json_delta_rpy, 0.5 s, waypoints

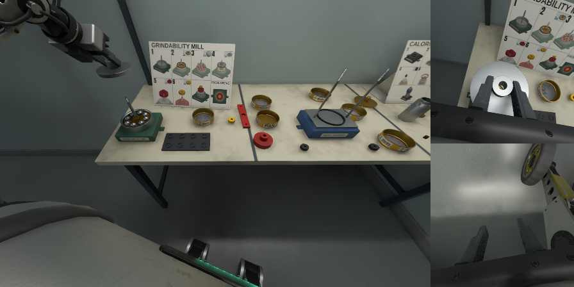R 94 -327 488, 18 10 -98, -50 87 0, 50. L 469 500 1096, 64 18 -74, 28 -96 0, 31. Base. Camera 114 26 1272, 61 21 -76, 33 -94 0

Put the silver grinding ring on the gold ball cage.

{"right": {"position": {"x": -0.1, "y": -0.1, "z": -0.1}}, "left": {"position": {"x": -6.1, "y": -70.4, "z": -79.6}, "rotation": {"roll": 0.2, "pitch": -0.2, "yaw": -1.4}, "grip": 0.19}, "base": {"forward": 0.1, "left": -0.1, "turn_left": 0.0}}
